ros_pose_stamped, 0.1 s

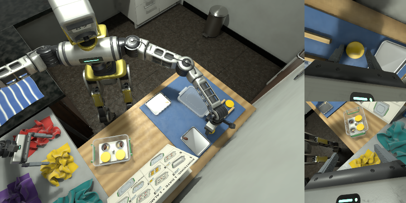R 510 -226 199, -1 71 -71, 100 1 0, 110. L 485 607 23, 10 8 -99, 63 -78 0, 66. Base. Camera 725 230 960, -45 6 -89, 15 99 -1
right_pose: {position: {x: 0.5104, y: -0.2264, z: 0.1989}, orientation: {x: -0.649, y: -0.657, z: -0.270, w: 0.272}}
right_gripper: {position: 0.1100}
left_pose: {position: {x: 0.4847, y: 0.6072, z: 0.0233}, orientation: {x: -0.941, y: -0.332, z: -0.058, w: 0.019}}
left_gripper: {position: 0.0658}
base: {forward: 0.0000, left: 0.0000, turn_left: 0.000}

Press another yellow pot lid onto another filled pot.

right_pose: {position: {x: 0.5105, y: -0.2264, z: 0.1989}, orientation: {x: -0.649, y: -0.657, z: -0.269, w: 0.272}}
left_pose: {position: {x: 0.4850, y: 0.6073, z: 0.0233}, orientation: {x: -0.941, y: -0.332, z: -0.058, w: 0.019}}
base: {forward: -0.0001, left: 0.0000, turn_left: 0.000}
